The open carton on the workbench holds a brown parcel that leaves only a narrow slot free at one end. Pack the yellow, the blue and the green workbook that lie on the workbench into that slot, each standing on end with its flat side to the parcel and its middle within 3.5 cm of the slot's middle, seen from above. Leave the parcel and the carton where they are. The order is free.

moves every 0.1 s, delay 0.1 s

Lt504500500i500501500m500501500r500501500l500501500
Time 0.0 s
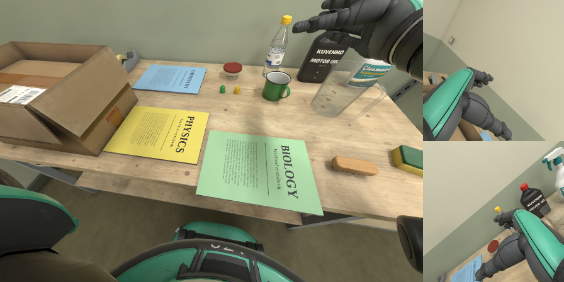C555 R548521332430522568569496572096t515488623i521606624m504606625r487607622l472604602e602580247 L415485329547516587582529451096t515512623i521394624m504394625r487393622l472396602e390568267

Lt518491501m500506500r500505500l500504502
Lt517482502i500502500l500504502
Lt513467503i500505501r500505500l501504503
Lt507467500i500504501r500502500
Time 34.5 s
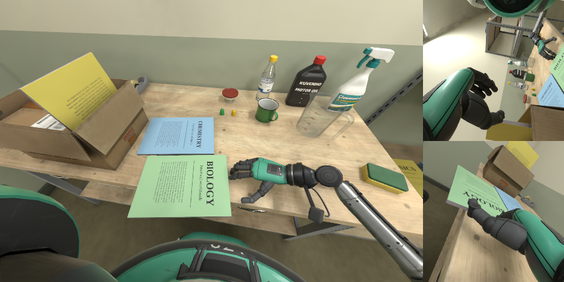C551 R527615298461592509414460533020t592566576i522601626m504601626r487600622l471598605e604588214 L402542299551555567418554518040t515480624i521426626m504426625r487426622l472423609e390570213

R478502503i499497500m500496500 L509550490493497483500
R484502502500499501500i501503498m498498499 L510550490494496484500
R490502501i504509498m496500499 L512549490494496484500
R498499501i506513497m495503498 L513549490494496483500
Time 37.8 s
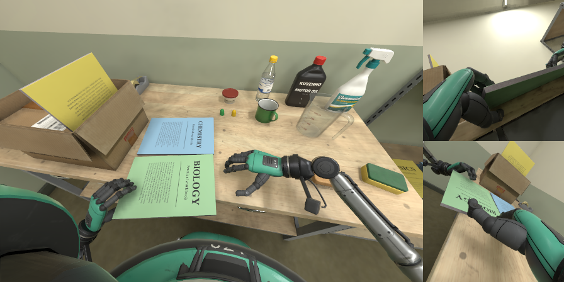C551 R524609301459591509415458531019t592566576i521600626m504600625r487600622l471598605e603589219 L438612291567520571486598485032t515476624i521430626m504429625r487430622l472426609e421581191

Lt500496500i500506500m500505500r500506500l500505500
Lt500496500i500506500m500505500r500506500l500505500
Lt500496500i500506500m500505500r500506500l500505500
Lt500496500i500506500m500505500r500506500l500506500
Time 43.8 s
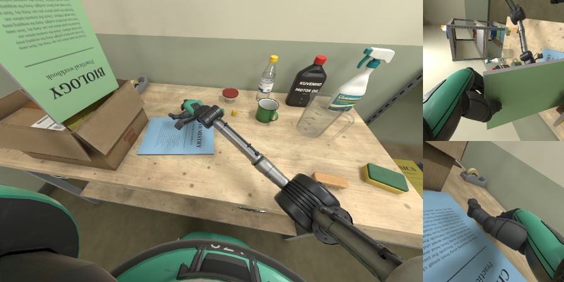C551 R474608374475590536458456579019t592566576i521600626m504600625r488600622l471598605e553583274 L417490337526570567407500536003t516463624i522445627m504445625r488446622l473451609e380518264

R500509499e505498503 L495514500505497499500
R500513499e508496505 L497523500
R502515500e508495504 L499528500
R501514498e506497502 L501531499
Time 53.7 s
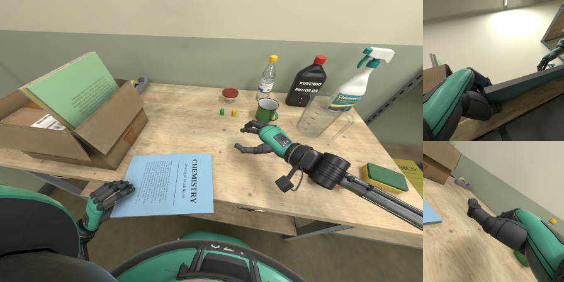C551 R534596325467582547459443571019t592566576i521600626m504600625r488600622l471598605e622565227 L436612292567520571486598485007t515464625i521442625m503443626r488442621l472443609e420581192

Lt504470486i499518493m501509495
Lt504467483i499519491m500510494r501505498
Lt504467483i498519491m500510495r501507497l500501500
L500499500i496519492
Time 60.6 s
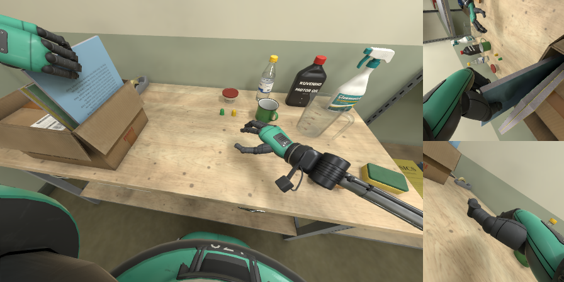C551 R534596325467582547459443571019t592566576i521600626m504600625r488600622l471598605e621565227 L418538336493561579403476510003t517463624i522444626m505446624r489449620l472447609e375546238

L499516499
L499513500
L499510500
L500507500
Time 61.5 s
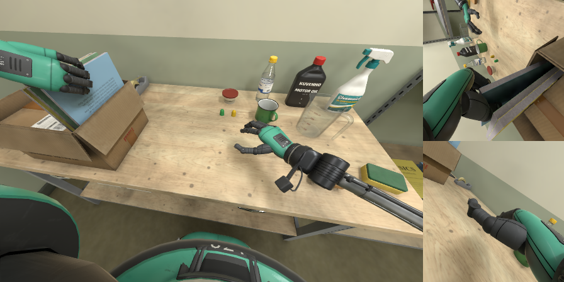C551 R534596326467582547459443571019t592566576i521600626m504600625r488600622l471598605e621566227 L418546336494562578404476511003t517464624i522444626m504446624r488449620l472447609e376549235

Lt500499500i500501500m500501500r500500501
Lt500501500i500499500m500499500r500499500l500499500
Lt500501500i500498500m500498500r500498500l500498500
Lt500501499i500498499m500497499r500497499l500497500
L500501500500499500500t500502500i500498500m500497500r500496500l500496500
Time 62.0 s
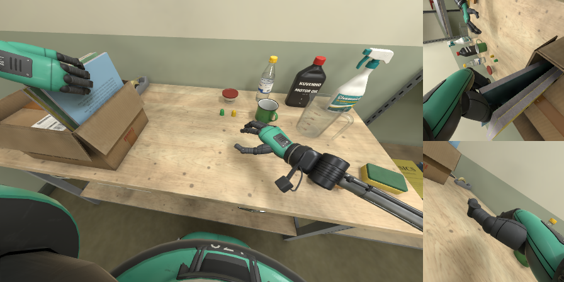C551 R534596326467582547459443571019t592566576i521600626m504600625r488600622l471598605e621566227 L418546336493562579404476511008t516466625i522442626m504444625r488447620l472446609e376549235

Lt500504499i500495499m500495500r500492501l500492500
Lt499504500i499495500m500495501r500493501
Li499497500r499494501l500493500
Lt499503500i499500500
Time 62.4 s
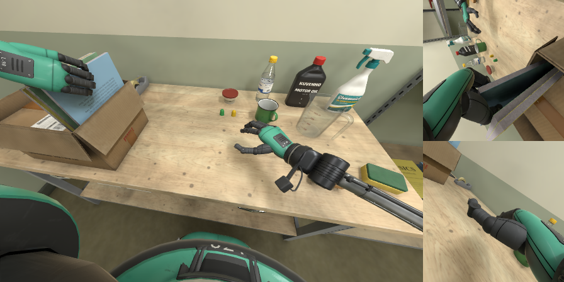C551 R534596326467582547459443571019t592566576i521600626m504600625r488600622l471598605e621566227 L418547336492562578404475510016t516469624i521437625m504439625r488439621l472438609e375549234

L497497499t499502500i500501500
L495492497
L493487494
L491482492
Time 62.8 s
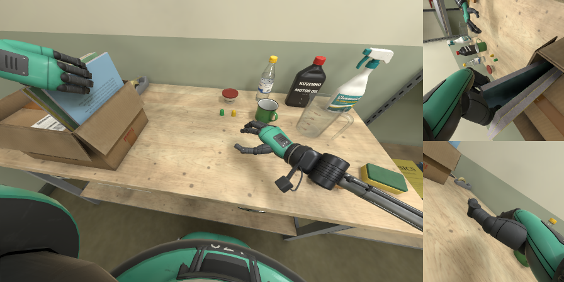C551 R534596326467582547459443571019t592566576i521600626m504600625r488600622l471598605e621566227 L417545335492562578404475510016t515469624i521438625m504438625r487438621l472435609e376549234

L489479490
L488475488t500504501
L490472485
L493467482t500504502
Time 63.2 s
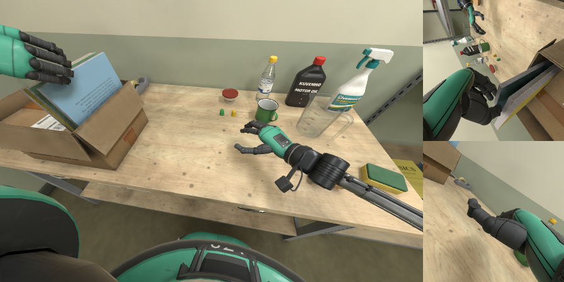C551 R534596326467582547459443571019t592566576i521600626m504600625r488600622l471598605e621566227 L413536330492561578403476510016t515469624i521438625m504438625r487437621l472435609e376549235

L497464480t500500501
L499462479t500498500
L500465480
L500471483500500500500
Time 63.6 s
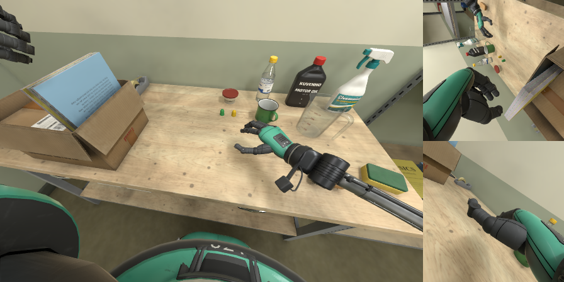C551 R534596326467582547459443571019t592566576i521600626m504600625r488600622l471598605e621566227 L411521322493561579404476510017t515470625i521438625m504438625r487437621l472435609e375547239

L499481489
hold
L500498499
hold
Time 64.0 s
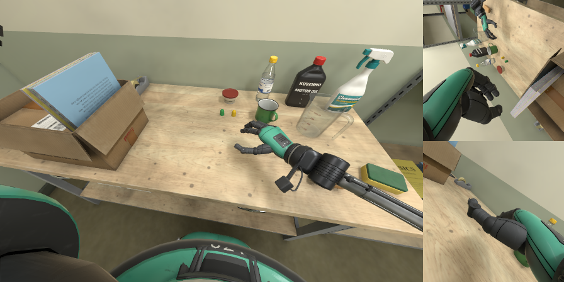C551 R534596326467582547459443571019t592566576i521600626m504600625r488600622l471598605e621566227 L411514318493561579403476510016t515469625i521438625m504438625r487437621l472435609e375544242

hold
hold
hold
hold
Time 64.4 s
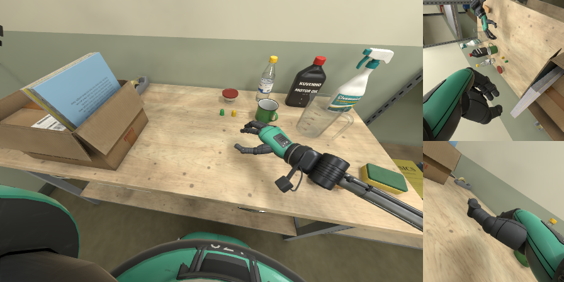C551 R534596326467582547459443571019t592566576i521600626m504600625r488600622l471598605e621566227 L411514318493561579404476510016t515469625i521438625m504438625r487437621l472435609e375544242

hold
hold
hold
hold
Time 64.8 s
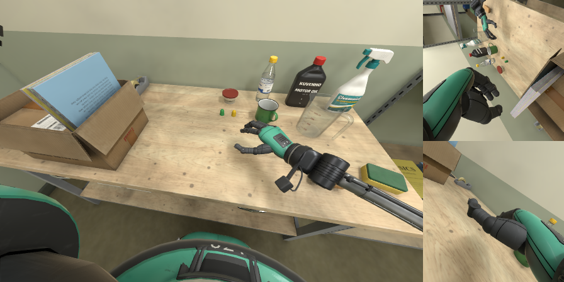C551 R534596326467582547459443571019t592566576i521600626m504600625r488600622l471598605e621566227 L411514318493561579404476510016t515469625i521438625m504438625r487437621l472435609e375544242

done
